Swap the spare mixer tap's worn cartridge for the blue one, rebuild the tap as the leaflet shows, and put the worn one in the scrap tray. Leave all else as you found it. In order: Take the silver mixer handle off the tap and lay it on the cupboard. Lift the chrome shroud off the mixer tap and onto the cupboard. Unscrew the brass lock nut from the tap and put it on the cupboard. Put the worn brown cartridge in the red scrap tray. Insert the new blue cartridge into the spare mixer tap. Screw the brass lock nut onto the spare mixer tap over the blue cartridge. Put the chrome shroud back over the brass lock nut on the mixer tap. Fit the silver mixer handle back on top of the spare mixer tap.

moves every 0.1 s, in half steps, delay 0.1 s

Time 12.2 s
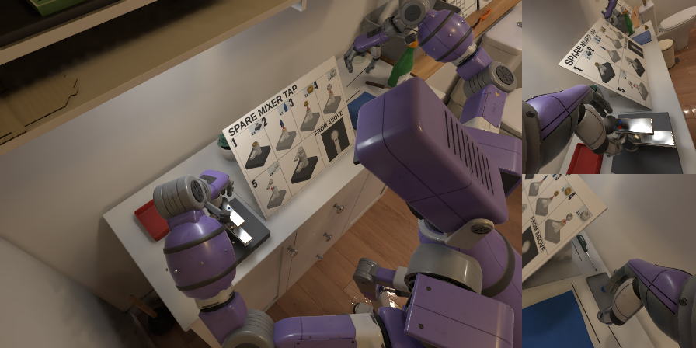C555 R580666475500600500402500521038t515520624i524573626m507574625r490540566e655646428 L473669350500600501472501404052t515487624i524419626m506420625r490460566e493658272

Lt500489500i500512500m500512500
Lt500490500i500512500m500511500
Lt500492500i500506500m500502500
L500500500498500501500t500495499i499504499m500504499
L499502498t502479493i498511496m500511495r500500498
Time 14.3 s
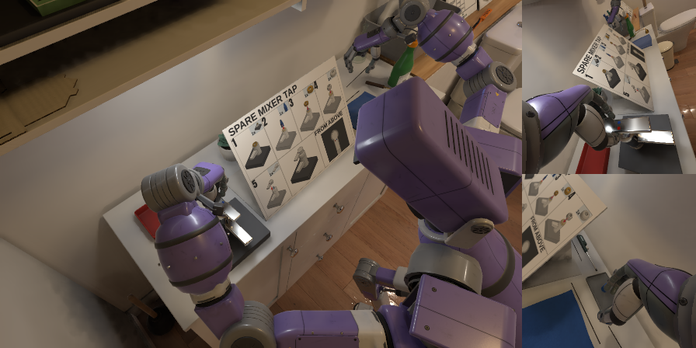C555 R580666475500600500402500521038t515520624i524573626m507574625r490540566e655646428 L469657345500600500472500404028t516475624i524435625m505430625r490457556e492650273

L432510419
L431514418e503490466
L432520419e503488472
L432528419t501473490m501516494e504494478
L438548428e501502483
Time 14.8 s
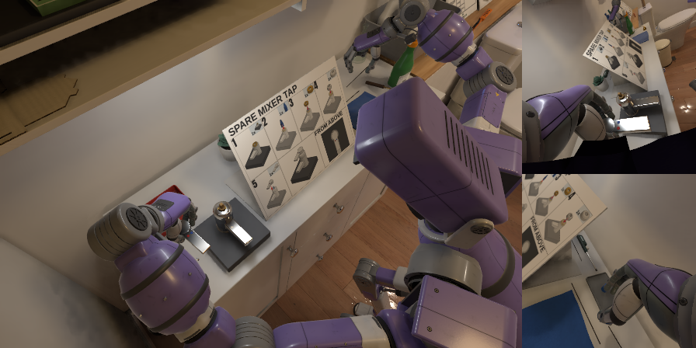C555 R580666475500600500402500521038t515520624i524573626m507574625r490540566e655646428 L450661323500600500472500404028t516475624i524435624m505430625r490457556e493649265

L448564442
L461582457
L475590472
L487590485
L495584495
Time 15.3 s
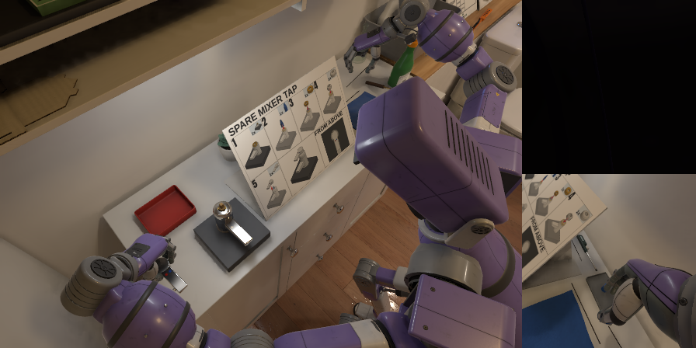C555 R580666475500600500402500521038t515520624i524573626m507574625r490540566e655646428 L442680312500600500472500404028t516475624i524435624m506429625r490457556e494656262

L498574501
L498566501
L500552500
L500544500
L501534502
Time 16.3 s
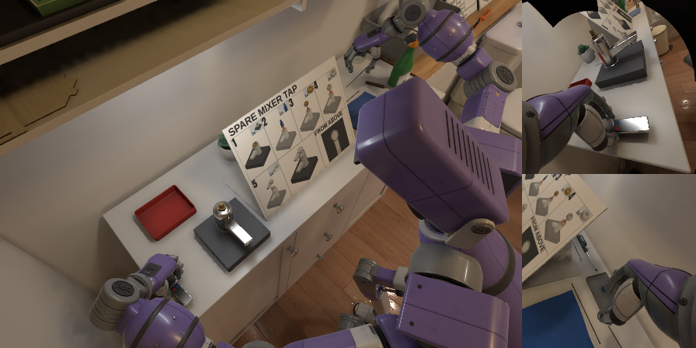C555 R580666475500600500402500521038t515520624i524573626m507574625r490540566e655646428 L441701312500600500472500404028t515475624i523435624m505430625r490457556e495666260

L500500500500500500500t502471490
hold
hold
hold
L500500500
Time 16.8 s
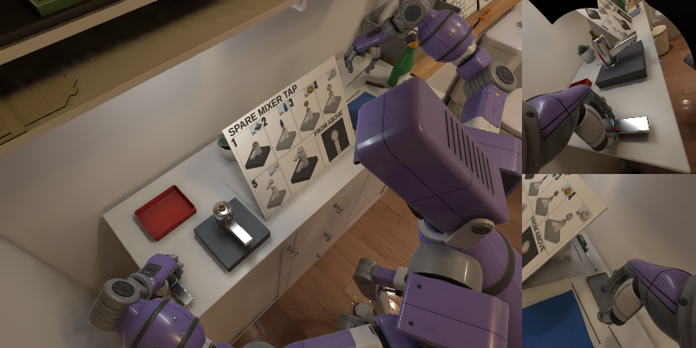C555 R580666475500600500402500521038t515520624i524573626m507574625r490540566e655646428 L441701312500600500472500404028t515475624i523435624m505429625r490457556e495666260

hold
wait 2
Lt501472491
L500502500t500486497i499504499m500508498
L502506499500502500500t500501500i500499500m500501500
Lm500499500
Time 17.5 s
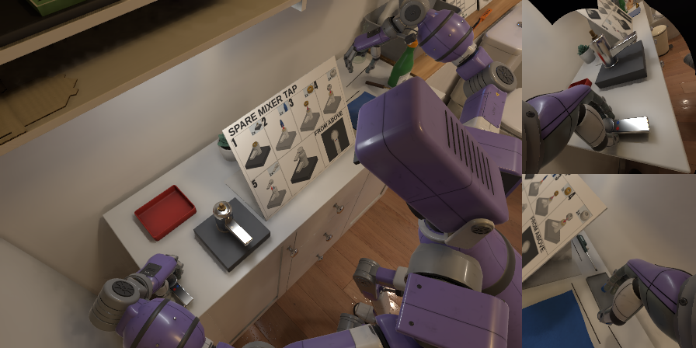C555 R580666475500600500402500521038t515520624i524573626m507574625r490540566e655646428 L441701312500600500472500404029t515476624i523435624m505429625r490457556e496666260

Lt500501500i500498500m500498500
L500500500500502500500t500501500i500498500m500498500
Lt500502500i500496500m500497500
L500496500t500509500i500490501m500491500r500501504
Lt500512500i500486501m501489500r500501505
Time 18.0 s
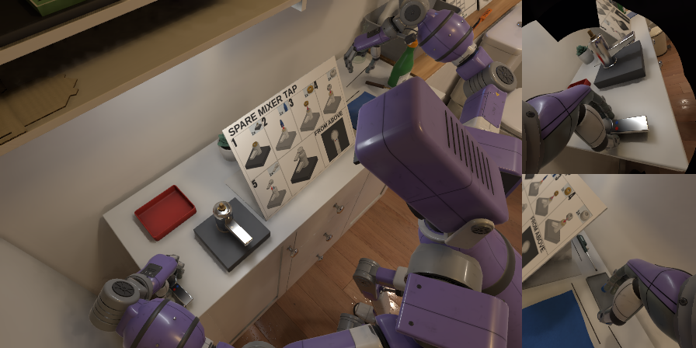C555 R580666475500600500402500521038t515520624i524573626m507574625r490540566e655646428 L441701312500600500471500404036t515479624i523431624m505426625r490457556e495666260

Li500488501m501493500r500501505
Lr500501505
Lr500501505
L500494500t500502500i500497500m500498500
L500476500t500504501i500495500m500495500
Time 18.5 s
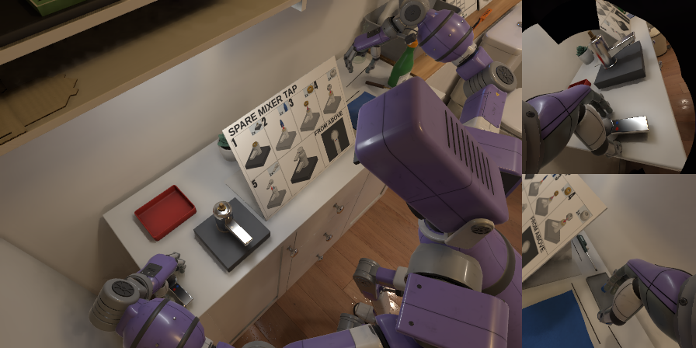C555 R580666475500600500402500521038t515520624i524573626m507574625r490540566e655646428 L441701312500600500471500404058t515490624i523417626m506417625r490459564e495666260

L500452500500498500500
L500430500500496500500r500500501
L500416500500494500500
L501400502500494500500
L507394509499494498500
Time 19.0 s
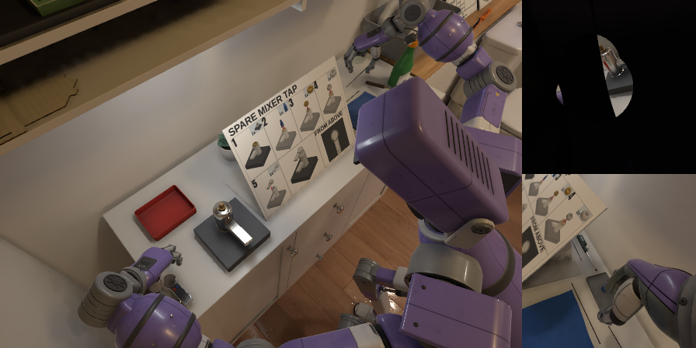C555 R580666475500600500402500521038t515520624i524573626m507574625r490540566e655646428 L441685312500600500474500404067t515494625i524413626m506412625r490459566e494658261

L518392520499492498500
L531402535500488500500
L546422553500482500500e499478498
L557448569500476500500
L566470581500476500500
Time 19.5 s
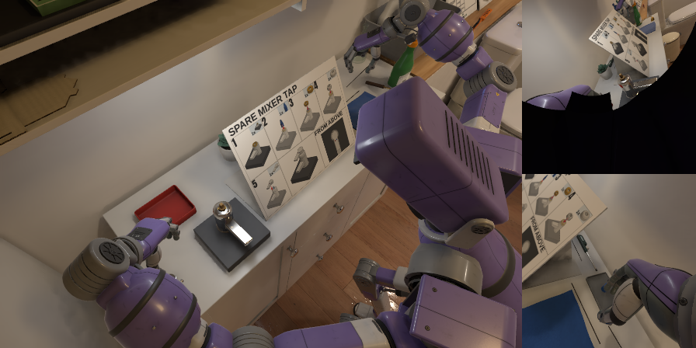C555 R580666475500600500402500521038t515520624i524573626m507574625r490540566e655646428 L449661321500600500485500401067t515494625i524413626m506412625r490459566e493650263

L569490584500478500500
L566498579502480499500
L562500572502482499500
L555500561501484498500
L549504555499484498500
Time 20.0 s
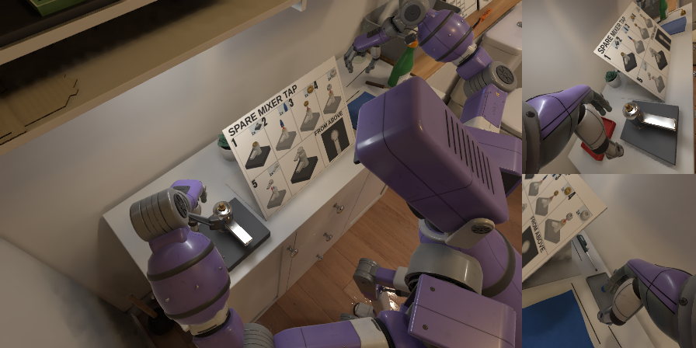C555 R580666475500600500402500521038t515520624i524573626m507574625r490540566e655646428 L465659341499600500503500400067t515494625i524413626m506412625r490459566e493654267

L538510545500486500500e499502511
L528516534502488499500
L518520520502492499500
L509520510
L504512505500498500500
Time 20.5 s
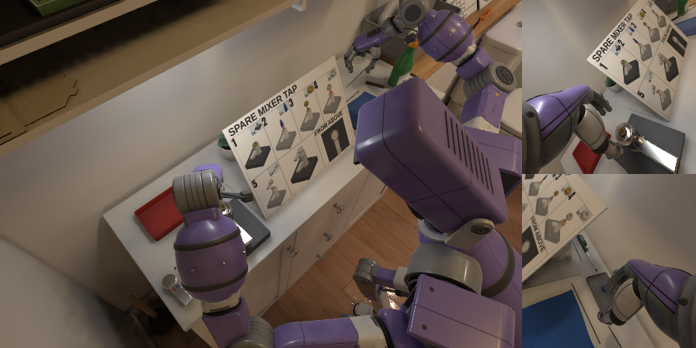C555 R580666475500600500402500521038t515520624i524573626m507574625r490540566e655646428 L473662350500600500514500401067t515494625i524413626m506412625r490459566e493656268

hold
hold
hold
L499520498
L499538498
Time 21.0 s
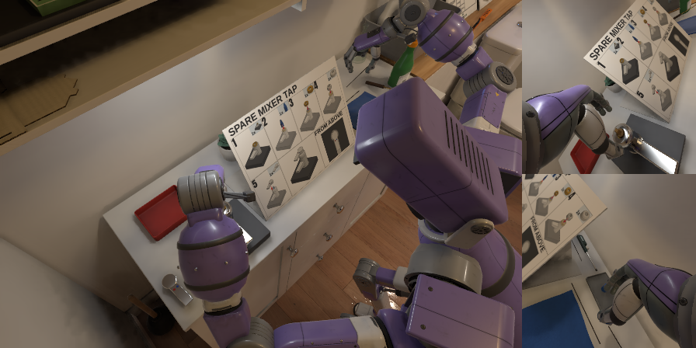C555 R580666475500600500402500521038t515520624i524573626m507574625r490540566e655646428 L473664350500600500514500401067t515494625i524413626m506412625r490459566e493657268

L499548498
L499546498
L500540500
L500530500
L500518500
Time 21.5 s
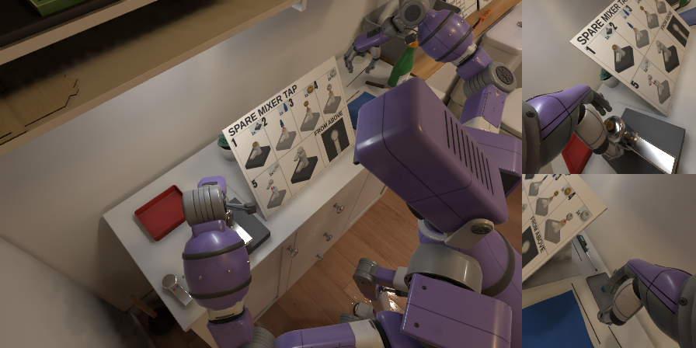C555 R580666475500600500402500521038t515520624i524573626m507574625r490540566e655646428 L473675350500600500514500401067t515494625i524413626m506412625r490459566e494663265

hold
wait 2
Lt500497500i500504500m500506500
Lt500491500i500510500m500511500
Lt500491500i500511500m500512500
Lt500491500i500511500m500512500
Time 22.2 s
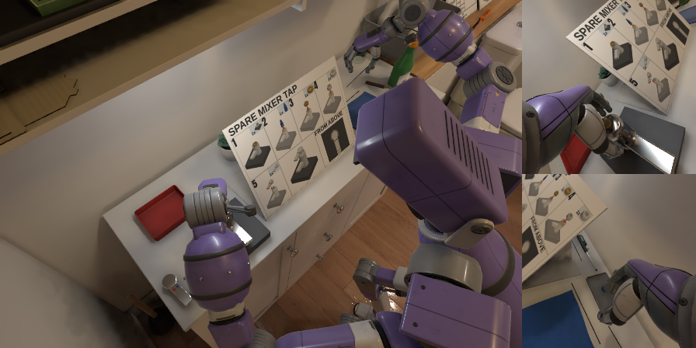C555 R580666475500600500402500521038t515520624i524573626m507574625r490540566e655646428 L473676350500600500514500401055t515489625i524419626m506420625r490459566e494663265

Lt500491500i500505500m500505500
Lt500492500i500506500m501500500
Lt501488498i499507499m500507498r500500499
Lt502474493i499515496m500515495r500500497
Lt503470490i498517495m499517494
Lt502479494i499512497m500512496r500500497
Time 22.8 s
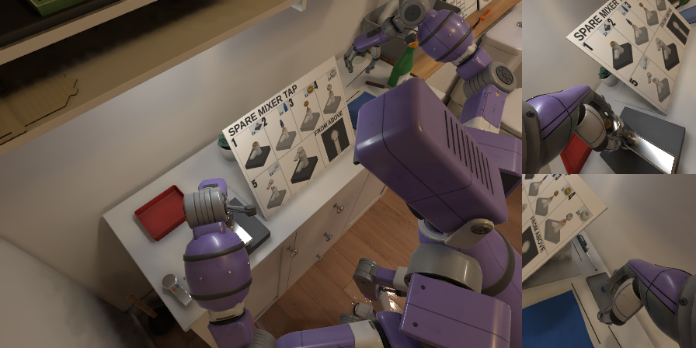C555 R580666475500600500402500521038t515520624i524573626m507574625r490540566e655646428 L473676350500600500514500401040t515482624i524427625m506427625r490459564e494663265

Lt502482496i499509498m500509497r500500497
Lt501483497
Lr500500497
Lm500508498r500499497
hold
L502494499r500499497
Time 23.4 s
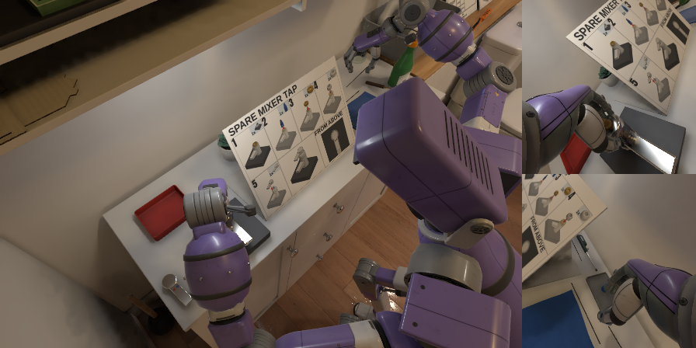C555 R580666475500600500402500521038t515520624i524573626m507574625r490540566e655646428 L473676350500600500514500401041t515482624i524427625m506427625r490459559e494663265

L502490499
L502486499t502482496m500509497r500499498
L502484499t502480496i498510498m499510497
L502472499
L502456499
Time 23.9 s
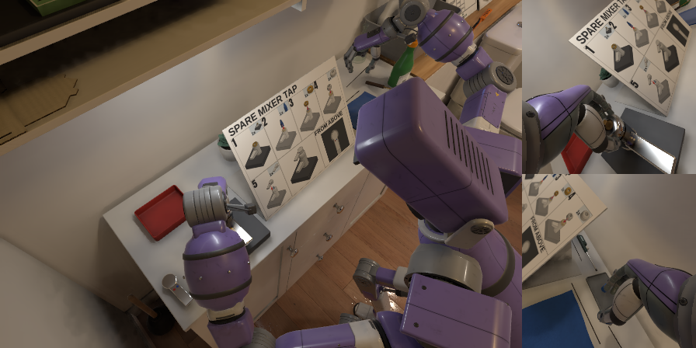C555 R579666475500600500402500521038t515520624i524573626m507574625r490540566e655646428 L473673350500600500514500401041t515482624i524427625m506427625r490457556e494661266

L499438496
L495428489500498500500t502479496i499511498
L488442466500486500500
L481468441500474500500
L475490418500464500500e512494424
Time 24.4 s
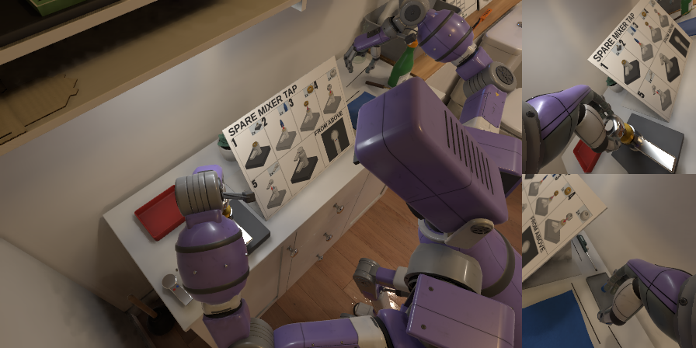C555 R580666475500600500402500521038t515520624i524573626m507574625r490540566e655646428 L472659346500600500520500402040t515482624i524427625m505427625r490457556e493654264

L473506410500460500500t502478495m500511497
L471518413500460500500t502477494i498512497
L473524418500460500500t502474493i498514497m500513496
L475536426500462500500
L479550439498470499500
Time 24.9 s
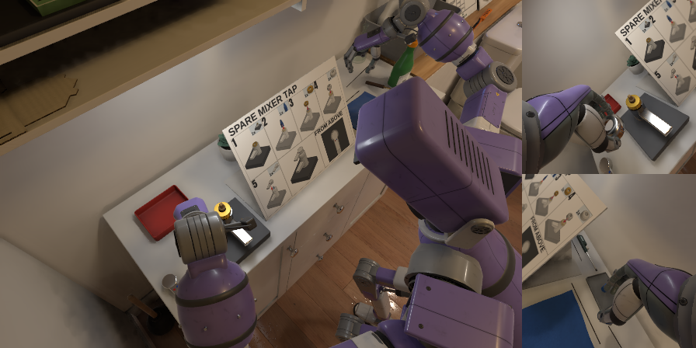C555 R580666475500600500402500521038t515520624i524573626m507574625r490540566e655646428 L465662324500600501553501415040t515482624i523427625m505427625r490457556e499656244

L483576455498482499500
L487594468
L493600483t501475494i499513497m501512496
L498594492
L500580500t501476494e518516476
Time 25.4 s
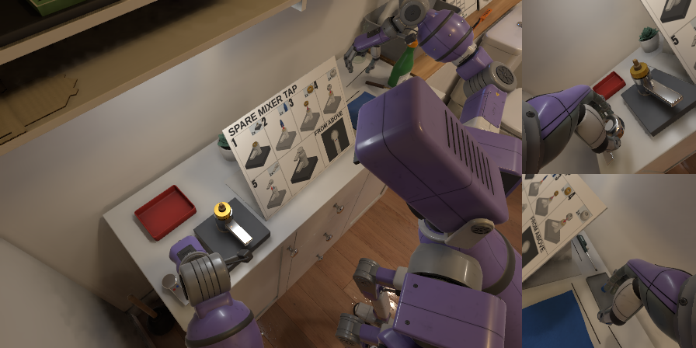C555 R580666475500600500402500521038t515520624i524573626m507574625r490540566e655646428 L462683315500600500561500421040t515482624i524427625m506427625r490457556e506664233

L500572500t501477494e515514481
L500562500t501478495i498512498m500511497
L499550498
L499538498t502478495i498511498
L500526500
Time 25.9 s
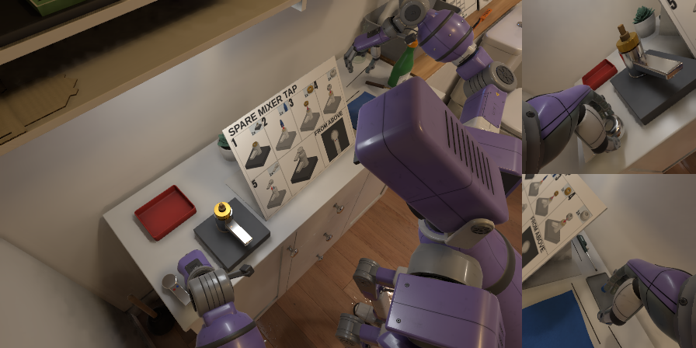C555 R580666475500600500402500521038t515520624i524573626m507574625r490540566e655646428 L462699315500600500561499421040t514482624i524427625m507427625r490457556e509667230

L500514500
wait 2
Lt501484497i499508498m500508497
Lt500494499i500503499m500503499
L500500500500502500500t500501500i500499500m500499500
Lt500501500i500499500m500499500
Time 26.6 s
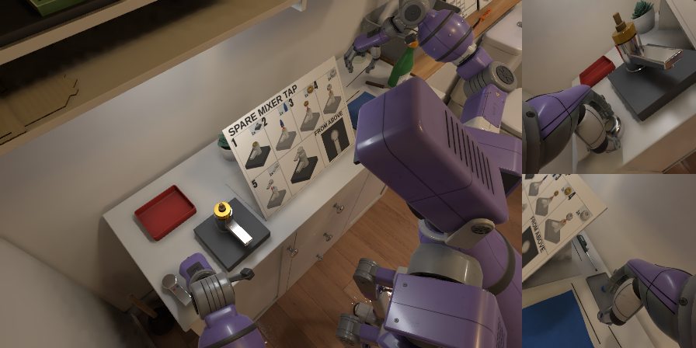C555 R580666475500600500402500521038t515520624i524573626m507574625r490540566e655646428 L462701315500600500561500421042t514483624i524426625m506426625r490457556e509668230

L500498500500502500500t500501500i500498500m500498500
Lt500502500i500497500m500498500
Lt500505500i499494500m500494500r500501501
L501498502t500509500i499489500m500489500r500501505
Lt501508500i500490500m500489500r500502506
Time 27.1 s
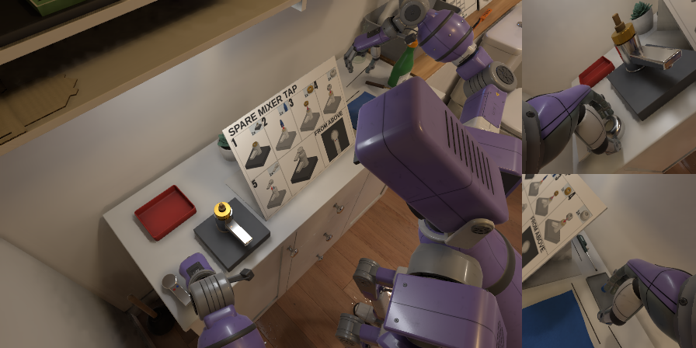C555 R580666475500600500402500521038t515520624i524573626m507574625r490540566e655646428 L462701315500600500560500420051t514487624i524421625m506421625r490458557e509668230

Lr500502506
Lr500501505
Lt500497500i500501500m500501500r500500504
L500488500500502500500t500495500i500505500m500505500
L500470500500506500500
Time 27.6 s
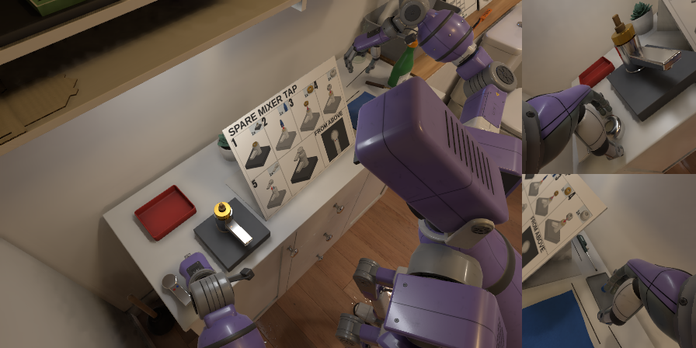C555 R580666475500600500402500521038t515520624i524573626m507574625r490540566e655646428 L462701315500600500560500420065t515493624i524413625m507413625r490460565e509668230

L500448500500508500500t500495500i500502500m500502500
L500432500500510500500t500488500i499505500m500504500r500500498
L500416500500512500500t499500500i500501500m500501500r501500500
L500402500500516500500t500503500r500500501
L503396503500518500500r500500501
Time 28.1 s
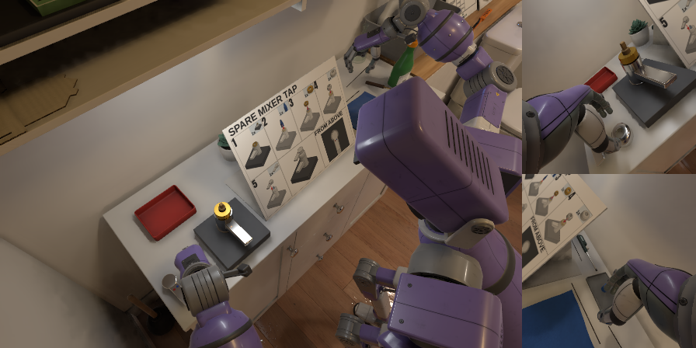C555 R580666475500600500402500521038t515520624i524573626m507574625r490540566e655646428 L462685315500600500553500415051t515485624i524419625m506418625r490460565e506663234

L503394512500518500500i500499500
L506408523500522500500e471464545
L509430533500526500500
L513454538500532500500
L513472540500536500500
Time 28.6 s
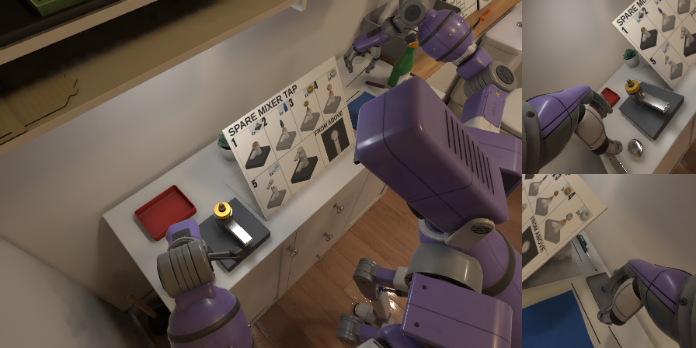C555 R580666475500600500402500521038t515520624i524573626m507574625r490540566e655646428 L464662320500600500535500406056t515489624i524418625m506418625r490460566e499655245

L512484542500536500500
L515490546500536500500
L517496551500538500500
L519500553500538500500
L519500553500538500500
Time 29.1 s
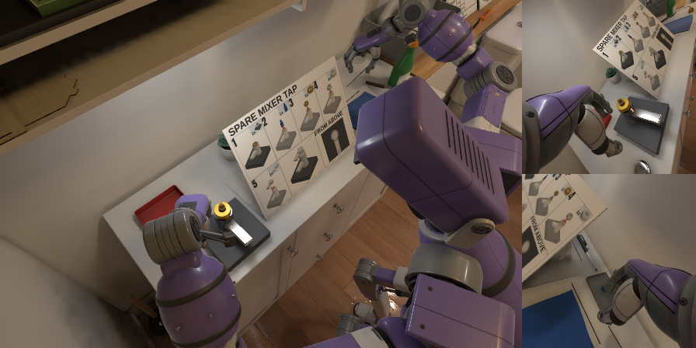C555 R580666475500600500402500521038t515520624i524573626m507574625r490540566e655646428 L467659332500600500502500400056t515489624i524418625m506418625r490460566e494654258

L518500555500538500500
L517500553500538500500
L516502550500538500500
L512506544500534500500
L511512539500530500500
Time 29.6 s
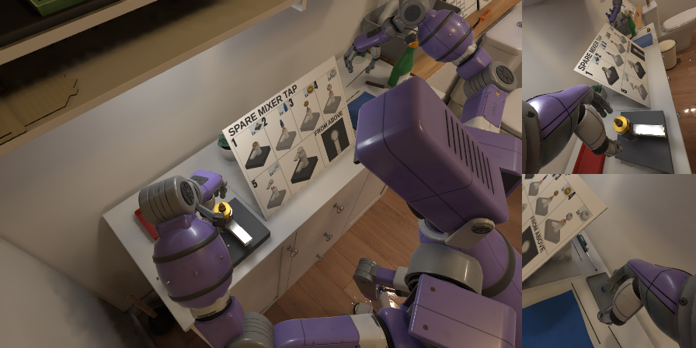C555 R580666475500600500402500521038t515520624i524573626m507574625r490540566e655646428 L471659345500600500469500405056t515489624i524418625m506418625r490460566e492653274

L508518527500524500500
L505522517500516500500
L502518508500508500500
hold
hold
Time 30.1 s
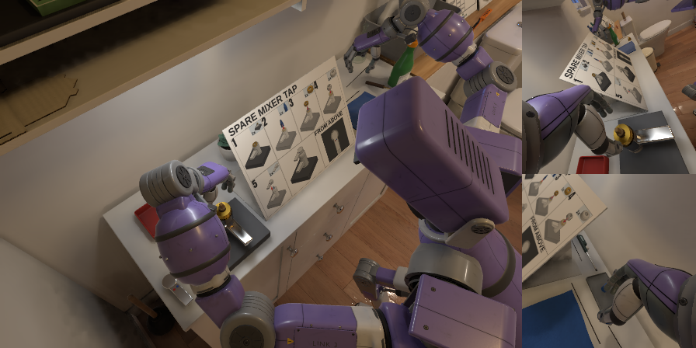C555 R579666475500600500402500521038t515520624i524573626m507574625r490540566e655646428 L473663350500600500454500411056t515489624i524418625m506418625r490460566e492654279

L500504500
L500520500
L500536500
L499546498e501524483
L499548498e501524483
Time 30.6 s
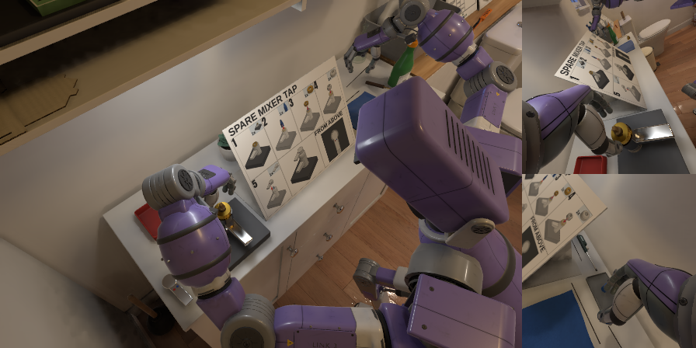C555 R580666475500600500402500521038t515520624i524573626m507574625r490540566e655646428 L473668350500600500455500411056t515489624i524418625m506418625r490460566e493657277

L500540500
L498530501
L500516500
hold
hold
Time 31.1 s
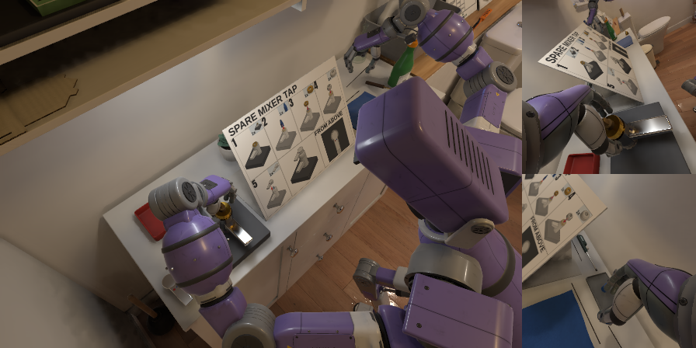C555 R580666475500600500402500521038t515520624i524573626m507574625r490540566e655646428 L473676350500600500455500411056t515489624i524418625m506418625r490460566e493661275

hold
Lt500494500i500506500m500505500
Lt500488500i500511500m500511500
Lt500488500i500512500m500512500
Lt500497500i500502500m500501500
Lt501486497i499507499m500505498r500500498
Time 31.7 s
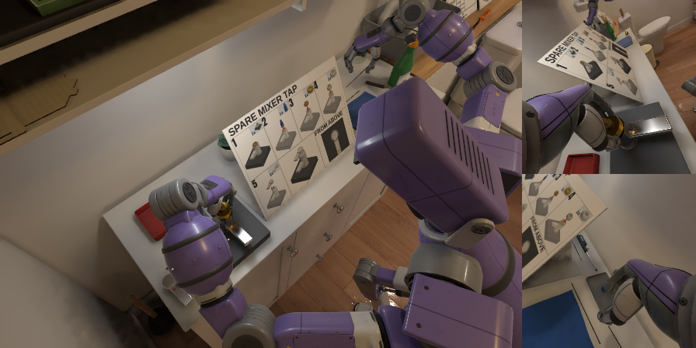C555 R580666475500600500402500521038t515520624i524573626m507574625r490540566e655646428 L473676350500600500455500411039t515480624i524426626m506426625r490460566e493661275

Lt503470491i498514496m499512495r500500497
Lt504462486i498519495m499518494r500500497
L501500502m499516494r500500497
L501500502500494500500t504462485i498522494m500518494r500500497
L501498502500480500500t504464486i498521494
L501498502500462500500t504466488i498519495m500516495r500499497
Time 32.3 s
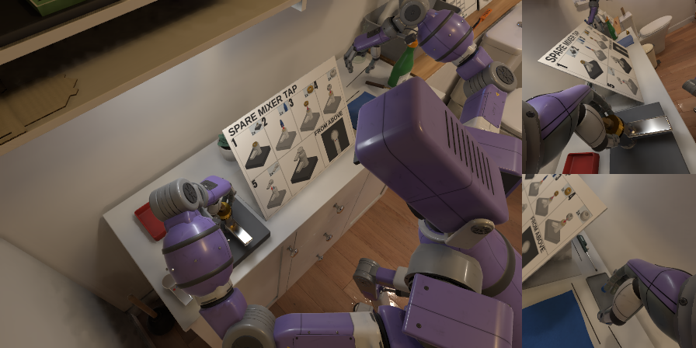C555 R579666475500600500402500521038t515520624i524573626m507574625r490540566e655646428 L473676350500600500460500408034t514477624i525428625m507429624r490460561e493661274

L499500502500442500500t505469490i497516496m499514496
L499500502501426502500t507473492i497513497m499512497r500499497
L498500501501410502500t510477494i497510498m499510497r500499497
L498500501500400500500t512481495i497508498m499509497
L498500501502398499500t513483497i497507499m499508498r500499499
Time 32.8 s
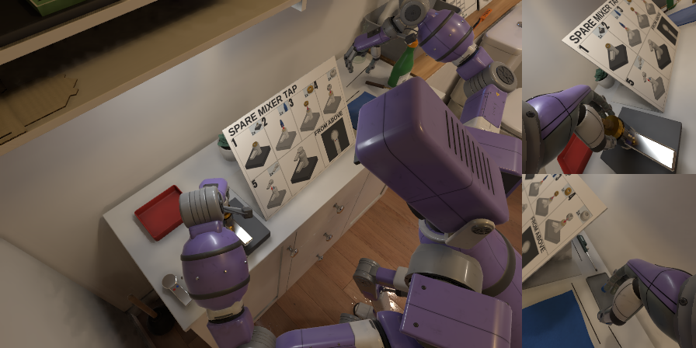C555 R580666475500600500402500521038t515520624i524573626m507574625r490540566e655646428 L473676350500600499524499403034t512478624i524429625m506428625r490458556e494663264

L499500502502398499500t509485497i498508498m500506498r500499499e498486501
L501500504500400500500t505480495i499511498m500507498
L501500504500398500500t503477494i499512497
L502500506500402500500t503474493i499512497m500508498e493480556
L502500506498400501500t504473493i498512497e492446560
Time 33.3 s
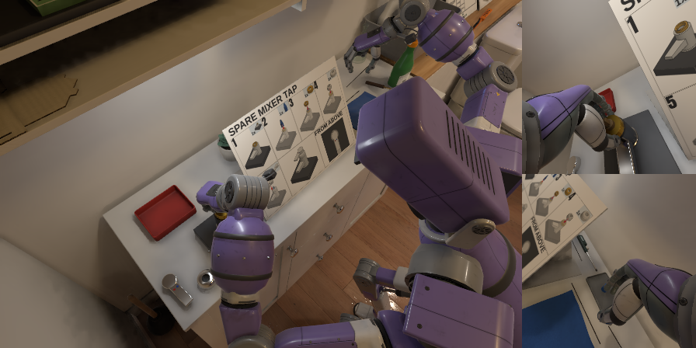C555 R580666475500600500402500521038t515520624i524573626m507574625r490540566e655646428 L473676350501600501591500457035t515479624i524429625m506430625r490457555e493659270

L502500506498402501500m500508497e495418562
L499502504498400501500t506474493e501408564
L499502504498400501500e511402568
L499500502498420501500e515414554
L497500503499456502500
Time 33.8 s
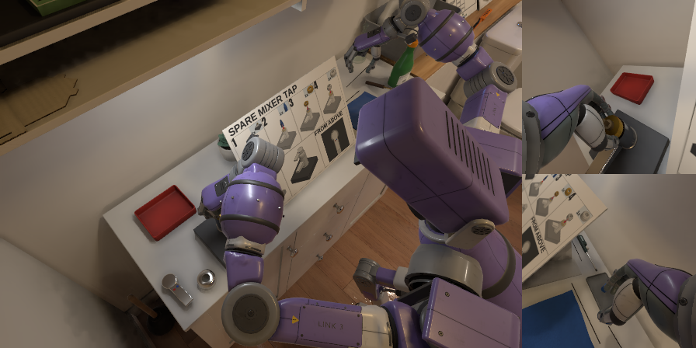C555 R580666475500600500402500521038t515520624i524573626m507574625r490540566e655646428 L473676350500600500593500537035t513479624i523429625m506429624r490457555e494638285

L497500503
L497500503500498500500t508474492
hold
L498502501
hold
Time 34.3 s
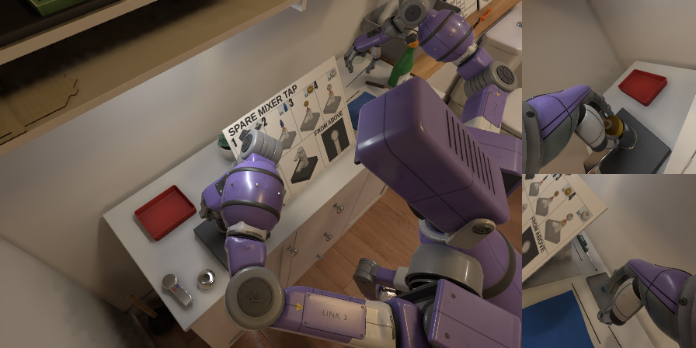C555 R580666475500600500402500521038t515520624i524573626m507574625r490540566e655646428 L473676350499600500590500543035t514478624i523429625m506429624r490457555e494637286

hold
hold
L497500503500502500500t504484497i499508499m500505499
L497500505499504498500t501497500i500501500m500501500e502488499
Lt500501500i500499500m500499500e502480499
L497500503499504498500t500501500i500499500m500498500
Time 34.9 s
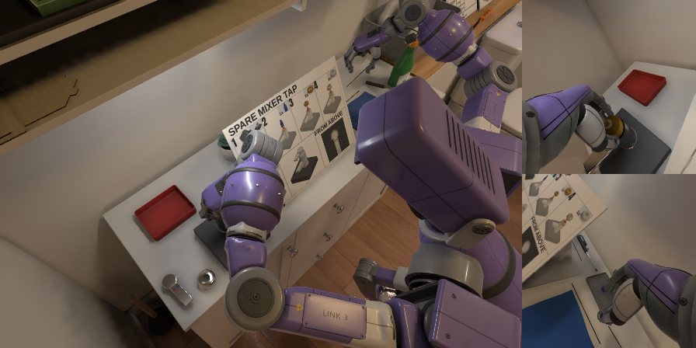C555 R580666475500600500402500521038t515520624i524573626m507574625r490540566e655646428 L473676350500600500591500541038t513481624i523427625m505428625r490457555e494635286

L499500502498512501500t501501500i500498500m500498500e503480489
L500500500500524500500t501502500i500497500m500498500
L499500498500556500500t501506500i500494500m500493500r500501503
L499502498499590498500t501506500m501494500r500502506e494508419
L499500498500610500500t501503500i501496500r500502508
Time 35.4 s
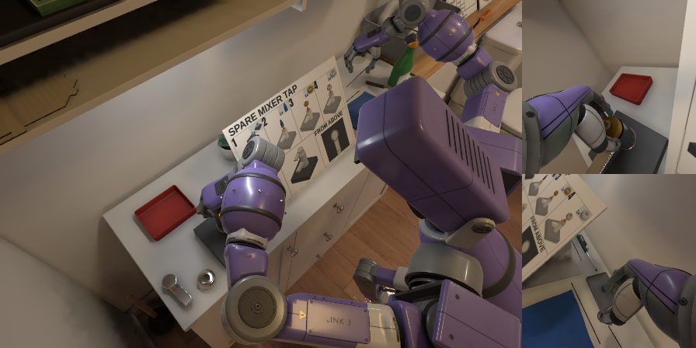C555 R580666475500600500402500521038t515520624i524573626m507574625r490540566e655646428 L473676350500600500600500505049t514486624i523422625m505422625r490458558e494633276

L500498500500614500500r500502506
L500498500500612500500r500501504e505524413
L499500498502612499500r500500503
L499500498501610498500r500500502
L498500499501608498500
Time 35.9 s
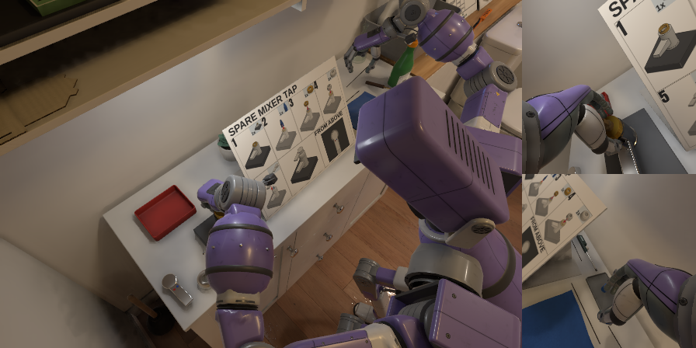C555 R580666475500600500402500521038t515520624i524573626m507574625r490540566e655646428 L473676350500600499559499419051t515486624i524420625m506420625r490460566e495639257

L498500501502608499500
L498500501502606499500e492522525
L500500500502610499500
L501498502502608499500
L501502502502576499500
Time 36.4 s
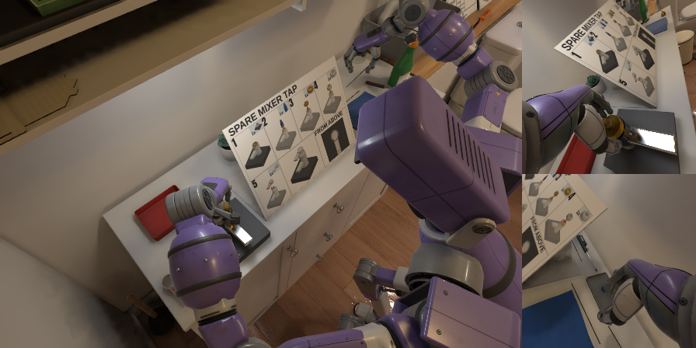C555 R580666475500600500402500521038t515520624i524573626m507574625r490540566e655645428 L473676350500600500469500405051t515486624i524420625m506420625r490460566e493646264

L501500502500536500500
hold
hold
Lt500498500i500502500m500501500
Lt500495500i500505500m500505500
Li500505500
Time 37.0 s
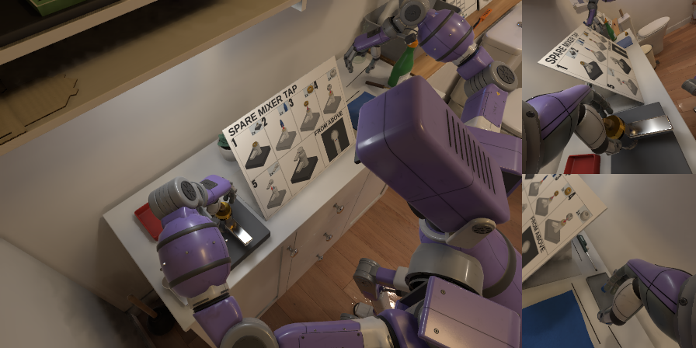C555 R580666475500600500402500521038t515520624i524573626m507574625r490540566e655645428 L473676350500600500454500411050t515485624i524421625m506421625r490460566e493646268

Lt500495500i500505500m500505500
Lt500496500i500505500m500504500
Lt500501500i500501500m500501500
Lt500494499i499503499m500502499r500500499
Lt501483496i499507498m500506498r500500497
L500500500500496500500t502473493i499512497m500511497
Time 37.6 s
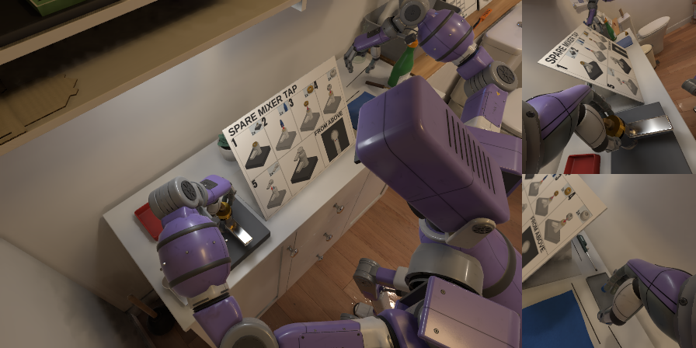C555 R580666475500600500402500521038t515520624i524573626m507574625r490540566e655645428 L473676350500600500454500411038t515481624i523427625m506427625r490460566e493646268

L500500500500462500500t502476494m500510497r500500497
L500498500500418500500i499512497m500511497r500500497e509482435
L500498500500396500500t502478495i498511498m499509498
L500498500500394500500t502481496i498510498m499508498r500500497
L500500500502392499500t502483497i499509499r500499497
